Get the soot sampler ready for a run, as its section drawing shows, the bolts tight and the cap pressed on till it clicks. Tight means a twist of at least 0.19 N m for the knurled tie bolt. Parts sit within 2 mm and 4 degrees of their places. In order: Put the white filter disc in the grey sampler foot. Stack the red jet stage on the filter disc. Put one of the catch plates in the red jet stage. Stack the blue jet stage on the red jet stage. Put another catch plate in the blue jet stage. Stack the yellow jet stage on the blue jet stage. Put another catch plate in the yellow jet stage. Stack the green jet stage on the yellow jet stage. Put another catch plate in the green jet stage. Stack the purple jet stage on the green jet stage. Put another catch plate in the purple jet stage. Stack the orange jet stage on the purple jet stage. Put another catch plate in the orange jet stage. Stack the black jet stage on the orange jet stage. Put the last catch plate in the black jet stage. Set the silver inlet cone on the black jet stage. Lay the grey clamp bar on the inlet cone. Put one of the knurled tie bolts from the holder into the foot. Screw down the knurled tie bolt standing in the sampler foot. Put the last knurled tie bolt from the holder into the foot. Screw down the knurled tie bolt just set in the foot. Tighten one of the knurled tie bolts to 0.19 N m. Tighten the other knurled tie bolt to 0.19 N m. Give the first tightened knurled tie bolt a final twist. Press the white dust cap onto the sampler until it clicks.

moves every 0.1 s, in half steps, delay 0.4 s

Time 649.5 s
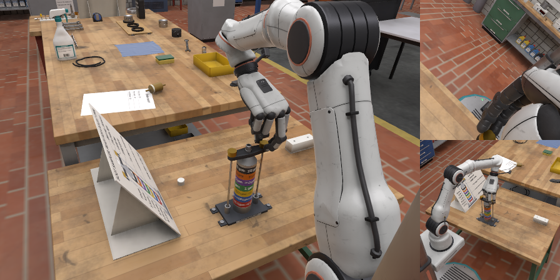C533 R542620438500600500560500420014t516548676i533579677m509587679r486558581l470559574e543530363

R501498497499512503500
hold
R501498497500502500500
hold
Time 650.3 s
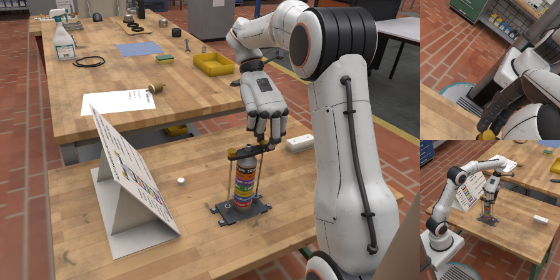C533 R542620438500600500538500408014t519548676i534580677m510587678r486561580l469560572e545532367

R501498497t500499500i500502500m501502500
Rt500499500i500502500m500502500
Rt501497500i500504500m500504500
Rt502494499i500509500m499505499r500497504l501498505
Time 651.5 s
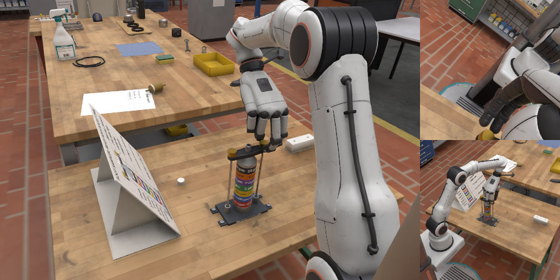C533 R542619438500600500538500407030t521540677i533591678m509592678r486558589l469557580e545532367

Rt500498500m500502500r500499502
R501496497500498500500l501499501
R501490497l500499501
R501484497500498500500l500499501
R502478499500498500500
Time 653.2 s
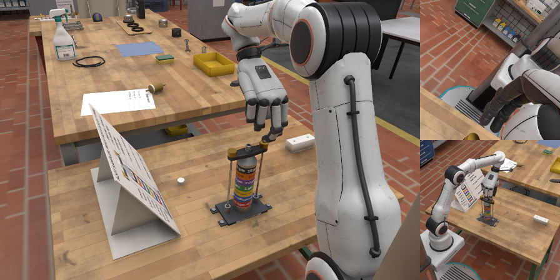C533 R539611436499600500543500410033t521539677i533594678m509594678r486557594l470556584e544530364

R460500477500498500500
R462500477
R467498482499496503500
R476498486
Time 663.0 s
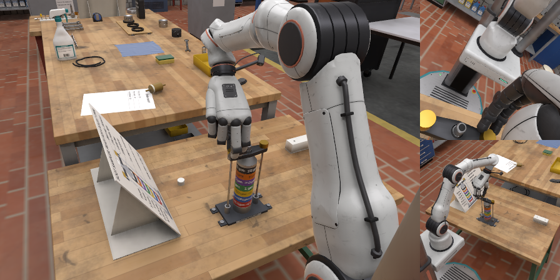C533 R520620426500600500515500401014t516549676i533580677m510588678r486558583l470558575e540530362

R500498496501522502500
R501498497501516502500t513528490
hold
hold
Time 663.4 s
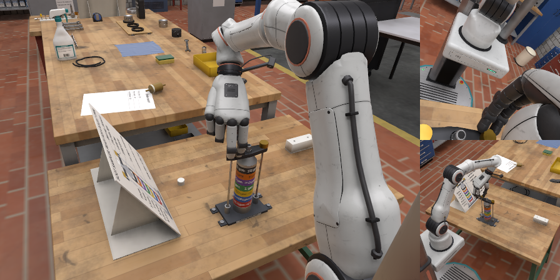C533 R520620426500600500495500400013t516549676i533580676m509588678r486560580l469559572e542530362

Rt511525491i498492497m500486494
Rt505511497i499496499m500494498
R501498497t499500500i500501500m499500500
Rt500499500m500501500
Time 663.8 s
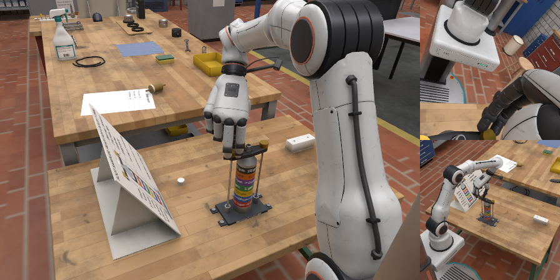C533 R520620426500600500484500401014t518549676i534581677m508588678r486561580l469559572e544529362

Rt500499500i500502500m500502500
Rt501498500i500502500m500502500
Rt501497500i500504500m500504500
Rt502494500i500508501m500504500r500499502l501498505
Rt503495500i499509501m501502500r500497509
Ri500505501m501499500r500498506l501498509
Rr500499504l501499506
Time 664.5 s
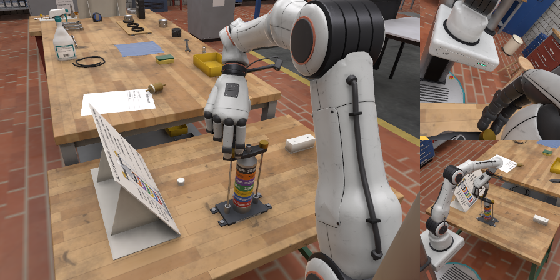C533 R520620426500600500483500401020t518546676i534584677m508591678r486561580l469559572e544529362

Rr500500503l500500504
Rl500500503
Rr500500503
Rr500500503
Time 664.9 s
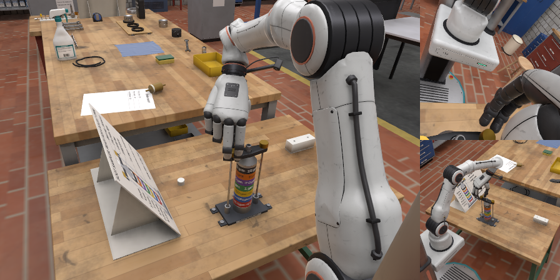C533 R520620426500600500483500401030t521541676i534592678m509593678r486558587l469556580e544529362

Rt501499501i500501500m500501500r500500503l501499501
R501492497500498500500t501495501i500505500m500505500l501499501
R501484497500494500500t500495500r500499502
R501470497500488500500
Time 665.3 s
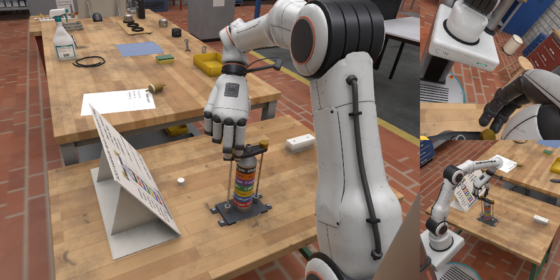C533 R520620426500600500483500401030t521541676i534592678m509592678r486558590l469556583e544529362

R502456499500482500500
R498448501500474500500
R495454503500470500500
R490466508499466498500
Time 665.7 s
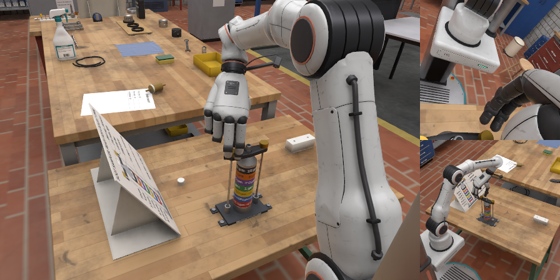C533 R520618426500600500486500401039t521536677i534596678m509597678r486557593l470555585e544529361

R488482511499464498500
R486492512499464498500
R486494512499462498500
R487492514501462497500
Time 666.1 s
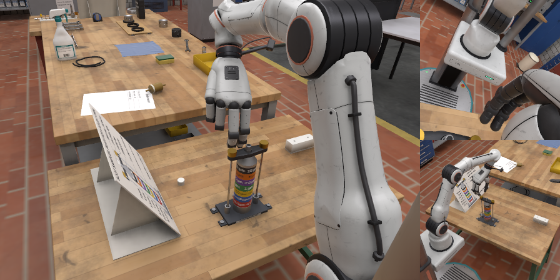C533 R519607427499600500507501400040t521535677i534597678m509597678r486557594l470555585e542529360

R489492513502464499500
R486492512500464500500
R489492513500464500500
R487492514502464499500
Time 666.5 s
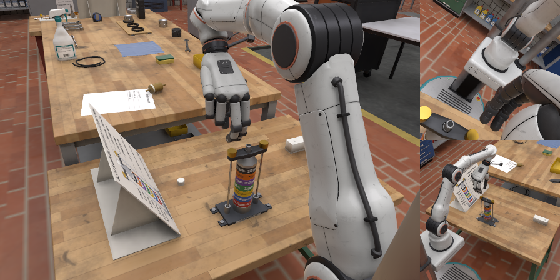C533 R516605430499600500534500406040t521535677i534597678m509597678r486557594l470555585e538531362

R489492513502464499500
R486492512500464500500
R487492514500464500500
R487492514502462499500
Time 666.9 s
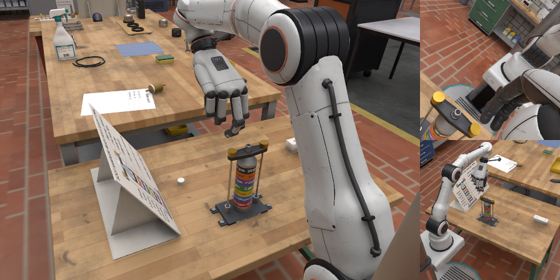C533 R512604433499600500559500419040t521535677i534597678m509597678r486557594l470555585e534532363

R487492514502462499500
R486492512502464499500
R487494514503464501500
R486496512501464502500
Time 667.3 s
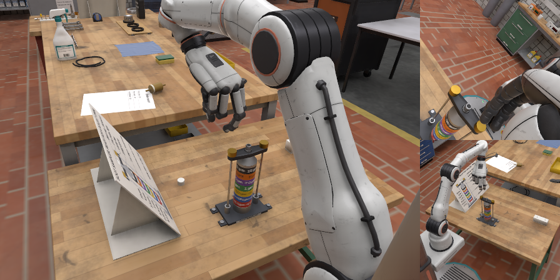C533 R509603437499600499578500438040t521535677i534597678m509597678r486557594l470555585e530533362

R487500514500464500500
R485506515502464499500
R484512513503464501500
R484512513503464501500
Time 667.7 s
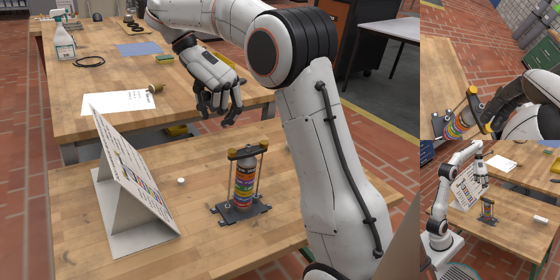C533 R505602440500600499593500463040t521535677i534597678m509597678r486557594l470555585e528532359

R485512515503464501500
R485512515501464502500
R485512515501464502500
R484514513503464501500
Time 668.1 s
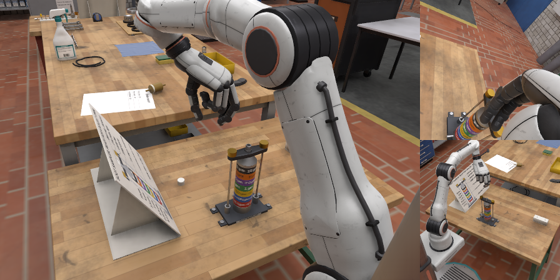C533 R501604443500600499599500489040t521535677i534597678m509597678r486557594l470555585e527531357

R484514513503464501500
R487512514503464501500
R487512514501464502500
R485512515501462502500
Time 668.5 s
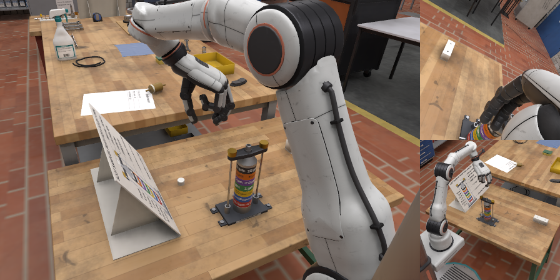C533 R497607446501600499599500517040t521535677i534597678m509597678r486557594l470555585e527529354

R485512515502464504500
R484512513504464503500
R484512513503464501500
R485512515501464502500
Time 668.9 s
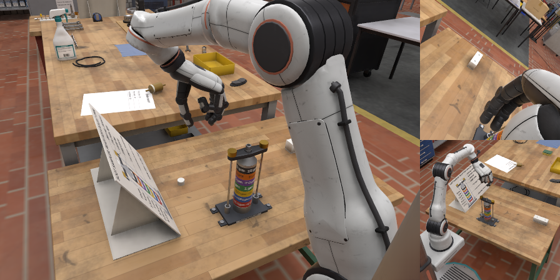C533 R493611449501600498590500543040t521535677i534597678m509597678r486557594l470555585e529527351

R485512515501464502500
R487512514502464504500
R487512514502464504500
R487518514503464501500
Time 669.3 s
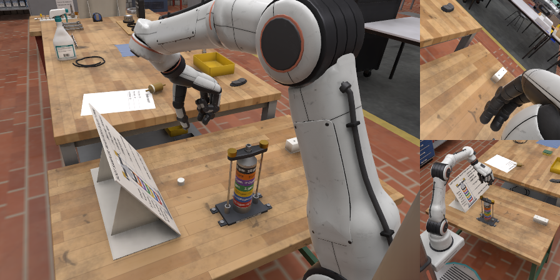C533 R489614453501600499574500567040t521535677i534597678m509597678r486557594l470555585e530526348

R486530512503464501500
R484550509502464504500
R482572505502464504500
R482588501501466502500
